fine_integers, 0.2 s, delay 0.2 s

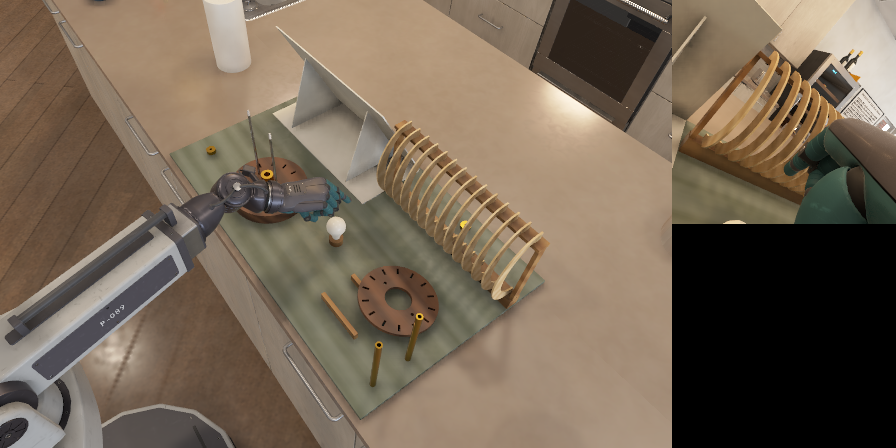R 720 67 1059, 46 -19 -87, 80 -33 50, 43, tips 15 5 122, 15 90 122, 6 36 87, -8 32 78, -18 33 70. Base. Camera 335 -505 1918, 35 49 -80, 82 -58 0
71989,6651,105943,22293,14921,3998,4310,1529,496,12220,1539,8998,12210,639,3615,8705,-841,3169,7801,-1849,3276,7021,0,0,0

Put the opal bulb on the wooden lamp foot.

72515,6467,102321,22225,15008,4008,4328,1527,458,12138,1542,8958,12187,637,3659,8727,-843,3169,7786,-1815,3293,7046,-24,1,0
